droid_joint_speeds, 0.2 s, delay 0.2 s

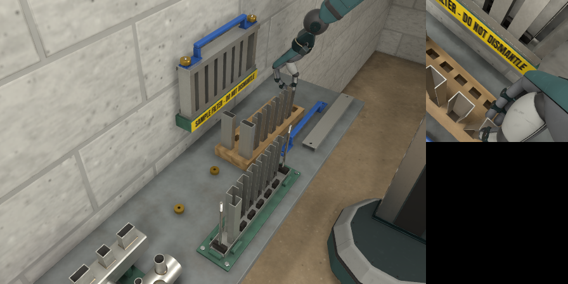R joints 71 49 91 20 19, 277 -553 151, 10 31 -94, 5 -95 -31, 12, tips 15 23 124, 21 49 123, 4 51 122. Torso joints 803. Base. Camera 1266 -145 844, -60 -43 -67, -59 81 0

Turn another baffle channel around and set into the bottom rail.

[0.00, 0.00, 0.00, 0.00, 0.00, 0.90, -0.007, 0.009, 0.005, -0.002, -0.007, -0.005, 0.003, -0.020, -0.013, 0.000, 0.000, 0.000, 0.00]
